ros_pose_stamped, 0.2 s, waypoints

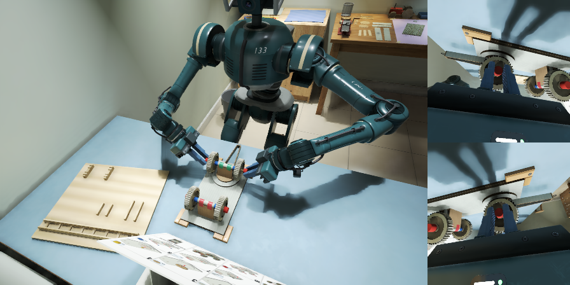R 474 15 70, -11 69 -71, -99 -15 1, 17. L 450 181 69, 10 -70 -71, 99 15 0, 17. Base. Camera 921 402 712, -58 -43 -69, -53 84 -9
right_pose: {position: {x: 0.4740, y: 0.0149, z: 0.0700}, orientation: {x: -0.701, y: 0.605, z: 0.288, w: 0.245}}
right_gripper: {position: 0.0171}
left_pose: {position: {x: 0.4498, y: 0.1806, z: 0.0691}, orientation: {x: 0.604, y: 0.699, z: -0.250, w: 0.291}}
left_gripper: {position: 0.0170}
base: {forward: 0.0000, left: 0.0000, turn_left: 0.000}

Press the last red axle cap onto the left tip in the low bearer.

right_pose: {position: {x: 0.4741, y: 0.0169, z: 0.0698}, orientation: {x: -0.703, y: 0.599, z: 0.290, w: 0.250}}
right_gripper: {position: 0.0000}
left_pose: {position: {x: 0.4505, y: 0.1787, z: 0.0691}, orientation: {x: 0.599, y: 0.703, z: -0.248, w: 0.293}}
left_gripper: {position: 0.0003}
base: {forward: 0.0000, left: -0.0004, turn_left: 0.000}
